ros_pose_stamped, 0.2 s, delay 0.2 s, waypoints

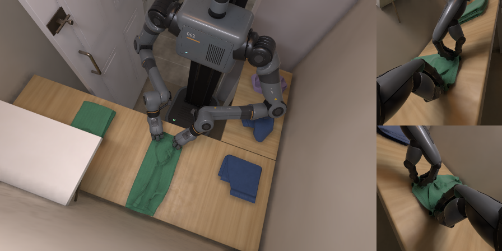R 456 -79 820, 10 6 -99, 85 51 12, 0, tips 18 42 120, 25 59 123, 6 59 123, -14 58 121. L 450 36 820, 10 -7 -99, -80 59 -12, 0, tips 18 -43 120, 25 -59 123, 6 -60 123, -14 -58 121. Base. Camera 725 107 1887, -34 -5 -94, -38 92 8
right_pose: {position: {x: 0.4560, y: -0.0788, z: 0.8202}, orientation: {x: 0.492, y: 0.869, z: 0.052, w: 0.027}}
right_gripper: {position: 0.0001}
right_thumb: {thumb_x: 0.0181, thumb_y: 0.0423, thumb_z: 0.1201}
right_index: {index_x: 0.0246, index_y: 0.0587, index_z: 0.1234}
right_middle: {middle_x: 0.0056, middle_y: 0.0592, middle_z: 0.1232}
right_ring: {ring_x: -0.0135, ring_y: 0.0575, ring_z: 0.1213}
left_pose: {position: {x: 0.4504, y: 0.0357, z: 0.8202}, orientation: {x: -0.449, y: 0.892, z: -0.052, w: 0.028}}
left_gripper: {position: 0.0000}
left_thumb: {thumb_x: 0.0179, thumb_y: -0.0431, thumb_z: 0.1200}
left_index: {index_x: 0.0246, index_y: -0.0586, index_z: 0.1233}
left_middle: {middle_x: 0.0056, middle_y: -0.0604, middle_z: 0.1234}
left_ring: {ring_x: -0.0136, ring_y: -0.0583, ring_z: 0.1209}
base: {forward: 0.0000, left: 0.0000, turn_left: 0.000}

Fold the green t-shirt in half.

right_pose: {position: {x: 0.4575, y: -0.0776, z: 0.8203}, orientation: {x: 0.492, y: 0.869, z: 0.050, w: 0.027}}
right_gripper: {position: 0.0000}
right_thumb: {thumb_x: 0.0181, thumb_y: 0.0503, thumb_z: 0.1173}
right_index: {index_x: 0.0236, index_y: 0.0508, index_z: 0.1207}
right_middle: {middle_x: 0.0056, middle_y: 0.0560, middle_z: 0.1224}
right_ring: {ring_x: -0.0135, ring_y: 0.0549, ring_z: 0.1213}
left_pose: {position: {x: 0.4524, y: 0.0350, z: 0.8201}, orientation: {x: -0.449, y: 0.892, z: -0.049, w: 0.026}}
left_thumb: {thumb_x: 0.0188, thumb_y: -0.0514, thumb_z: 0.1173}
left_index: {index_x: 0.0236, index_y: -0.0516, index_z: 0.1213}
left_middle: {middle_x: 0.0056, middle_y: -0.0559, middle_z: 0.1223}
left_ring: {ring_x: -0.0135, ring_y: -0.0559, ring_z: 0.1209}
base: {forward: -0.0001, left: 0.0000, turn_left: 0.000}
